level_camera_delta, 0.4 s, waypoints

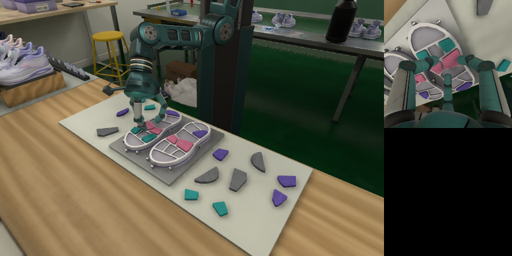R -143 410 603, 1 100 -1, 19 0 98, 44, tips 0 -30 153, 26 15 153, -26 15 153. Base. Camera 1300, -1 59 81, 100 1 0

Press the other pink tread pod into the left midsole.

R514507489492501491500i500500500m500500500 B500500500
